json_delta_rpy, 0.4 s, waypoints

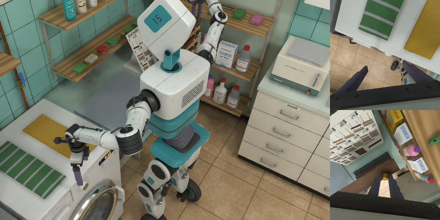R 389 -661 1143, 0 0 -100, -51 -86 0, 26. L 149 518 946, 0 0 -100, 64 -77 0, 128. Base. Camera -671 1008 2254, 43 -57 -71, -77 -64 5

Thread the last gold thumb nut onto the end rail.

{"right": {"position": {"x": 0.2, "y": -1.0, "z": -1.0}, "rotation": {"roll": 0.0, "pitch": 0.0, "yaw": -32.1}, "grip": 0.00}, "left": {"position": {"x": 0.2, "y": -0.5, "z": 0.2}}, "base": {"forward": -0.1, "left": 0.0, "turn_left": 0.0}}
